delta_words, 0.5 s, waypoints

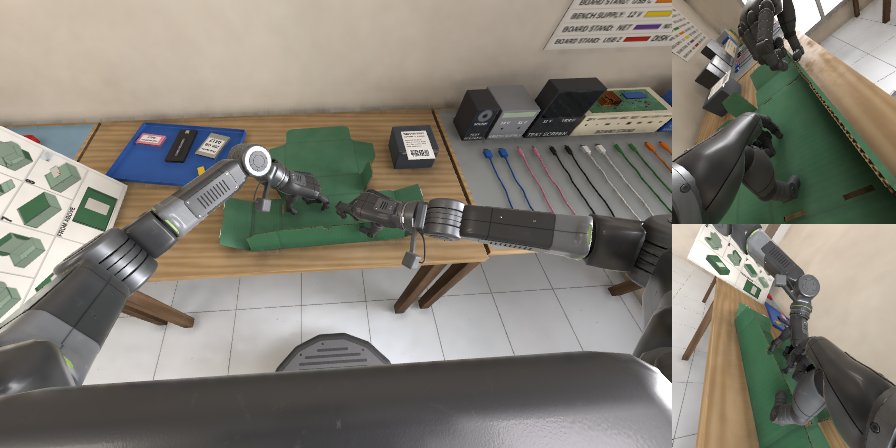R 37 559 340, -40 89 20, -80 -45 40, 25, tips 15 19 106, 16 75 108, 6 44 74, -10 40 66, -21 39 60. L -75 612 417, 1 100 2, -99 1 -16, 42, tips 15 -9 119, 15 -88 121, 6 -43 74, -10 -40 66, -21 -39 59. Base. Head -3 58. Camera 1405, 0 85 52, 100 0 0

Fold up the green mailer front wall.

R right 37 up 38 near 22 tipaway 0 open 1t501499500i500500500m500500500r500500500l500500500 L left 2 down 17 near 6 tipnear 1 tipleft 1 close 2t497499500i503503501m500500501r500500500l501500500 B500500500
